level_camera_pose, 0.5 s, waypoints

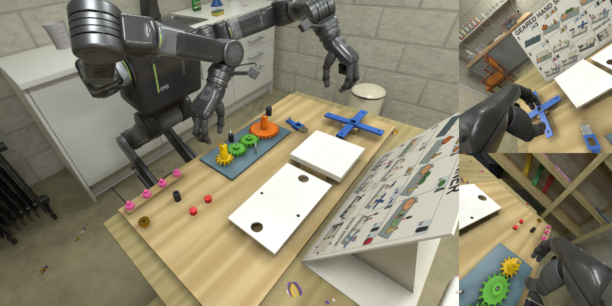R -79 414 585, 0 100 1, -64 1 -77, 40, tips 15 19 125, 24 74 125, 6 74 125, -10 41 66, -22 39 59. L 298 354 719, -5 100 -5, -72 0 69, 35, tips 16 -22 124, 24 -71 126, 6 -72 126, -10 -40 66, -21 -39 59. Base. Camera 519, -5 64 77, 100 8 0
R480603396500600501436501423040t500500500i500500500m500500500r500500500l500500500 L575588430495600495428500569035t500500500i500500500m500500500r500500500l500500500 B500500500

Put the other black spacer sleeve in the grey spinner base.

R462604367500600500449500414040r500500499 L585594413492599492428500569035
